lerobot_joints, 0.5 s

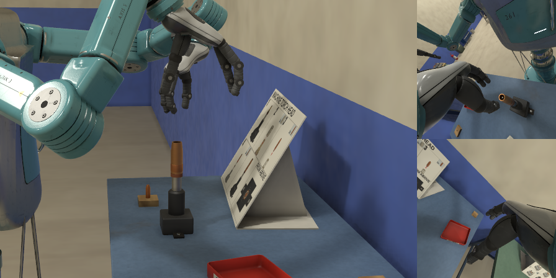R joints 69 54 -17 117 65 -115 35, 457 -336 376, 0 0 -100, 100 0 0, 96, tips 15 -12 123, 24 105 124, 6 106 125. L joints 88 12 -60 73 108 -98 -60, 454 7 287, -1 0 -100, 58 82 -1, 50, tips 15 -14 124, 24 -79 125, 6 -80 125. Torso joints 330. Base. Camera 303 -1497 545, 14 97 -22, 99 -14 2
{"right_j1.pos": 69.4, "right_j2.pos": 53.7, "right_j3.pos": -17.4, "right_j4.pos": 117.0, "right_j5.pos": 65.1, "right_j6.pos": -115.1, "right_j7.pos": 35.2, "right_grip.pos": 100, "right_thumb_x.pos": 15.1, "right_thumb_y.pos": -12.0, "right_thumb_z.pos": 123.1, "right_index_x.pos": 24.0, "right_index_y.pos": 105.4, "right_index_z.pos": 124.3, "right_middle_x.pos": 6.1, "right_middle_y.pos": 106.1, "right_middle_z.pos": 125.3, "left_j1.pos": 87.6, "left_j2.pos": 12.3, "left_j3.pos": -60.5, "left_j4.pos": 73.1, "left_j5.pos": 108.0, "left_j6.pos": -97.7, "left_j7.pos": -60.2, "left_grip.pos": 52, "left_thumb_x.pos": 15.4, "left_thumb_y.pos": -14.2, "left_thumb_z.pos": 124.4, "left_index_x.pos": 23.7, "left_index_y.pos": -79.1, "left_index_z.pos": 125.4, "left_middle_x.pos": 6.1, "left_middle_y.pos": -79.9, "left_middle_z.pos": 125.1, "t1.pos": 330.2, "forward.pos": 0.0, "left.pos": 0.0, "turn_left.pos": 0.0}

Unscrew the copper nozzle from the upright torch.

{"right_j1.pos": 69.6, "right_j2.pos": 53.6, "right_j3.pos": -17.4, "right_j4.pos": 116.9, "right_j5.pos": 65.1, "right_j6.pos": -115.2, "right_j7.pos": 35.2, "right_grip.pos": 100, "right_thumb_x.pos": 15.0, "right_thumb_y.pos": -11.9, "right_thumb_z.pos": 123.1, "right_index_x.pos": 23.2, "right_index_y.pos": 105.6, "right_index_z.pos": 124.3, "right_middle_x.pos": 5.6, "right_middle_y.pos": 106.1, "right_middle_z.pos": 125.3, "left_j1.pos": 98.1, "left_j2.pos": -6.7, "left_j3.pos": -92.2, "left_j4.pos": 43.0, "left_j5.pos": 122.0, "left_j6.pos": -113.7, "left_j7.pos": -126.6, "left_grip.pos": 56, "left_thumb_x.pos": 15.4, "left_thumb_y.pos": -12.6, "left_thumb_z.pos": 124.5, "left_index_x.pos": 24.3, "left_index_y.pos": -80.8, "left_index_z.pos": 125.1, "left_middle_x.pos": 6.1, "left_middle_y.pos": -81.6, "left_middle_z.pos": 124.8, "t1.pos": 329.3, "forward.pos": -0.3, "left.pos": 0.3, "turn_left.pos": 0.0}
